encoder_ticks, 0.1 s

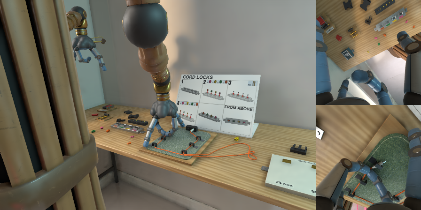R joints 11 1 -27 69 0 -70 129, 496 -126 18, 0 0 -100, -38 -92 0, 0, tips 0 -8 164, 132 0 168, 0 8 165, -134 0 167. L joints 8 9 4 106 -1 -115 78, 578 341 344, 0 0 -100, 0 -100 0, 195, tips 0 110 179, 144 0 159, 0 -110 179, 26 0 114. Torso joints 726. Base. Camera -325 -431 419, 89 36 -27, 36 -93 -8
2169,2065,1738,2837,2053,1247,3516,0,0,-8,164,132,0,168,0,8,165,-134,0,167,2140,2154,2091,3255,2041,736,2935,195,0,110,179,144,0,159,0,-110,179,26,0,114,726,0,0,2048

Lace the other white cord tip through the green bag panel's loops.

2169,2069,1739,2833,2055,1248,3517,0,0,-4,161,133,0,168,0,3,161,-133,0,168,2140,2154,2091,3254,2041,736,2935,195,0,110,179,146,0,158,0,-110,179,26,0,114,726,0,0,2048
